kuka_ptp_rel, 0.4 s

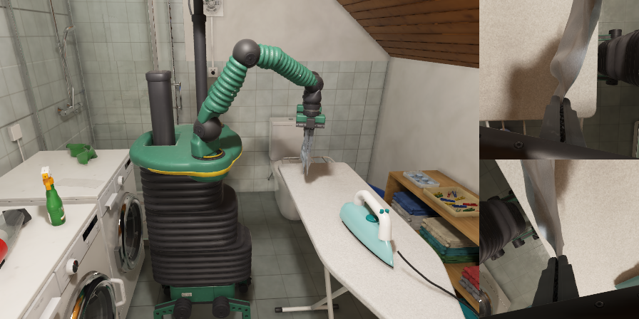R joints 34 25 50 104 -22 63 -52, 469 -156 1083, -1 -2 -100, 97 -23 0, 2. L joints 1 32 23 86 -11 64 -79, 522 59 1073, -1 -3 -100, -97 23 0, 2. Torso joints 690. Base. Camera 123 -1332 1524, 5 92 -38, 100 -5 0

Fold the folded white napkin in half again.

R: PTP_REL {A1 -2.75, A2 -3.77, A3 -3.16, A4 5.68, A5 2.44, A6 -3.23, A7 15.86}
R: GRIP(1.4)
L: PTP_REL {A1 -2.00, A2 8.39, A3 2.02, A4 -10.76, A5 -5.27, A6 3.69, A7 -13.41}
L: GRIP(4.4)
